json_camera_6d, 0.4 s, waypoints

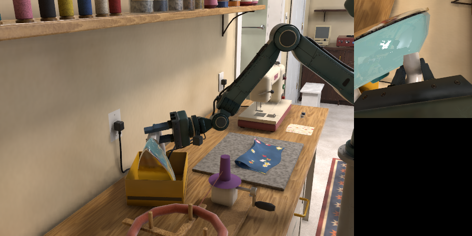R -84 54 1032, -98 19 -10, -9 -76 -65, 35. Camera 608, -3 -95 -32
{"arm": {"position": [-0.084, 0.054, 1.032], "rotation": [0.201, 0.623, -0.756, -0.086, -0.758, -0.647], "gripper": 0.035}}

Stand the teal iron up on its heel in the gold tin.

{"arm": {"position": [-0.081, 0.047, 1.035], "rotation": [0.202, 0.575, -0.793, -0.067, -0.799, -0.597], "gripper": 0.025}}
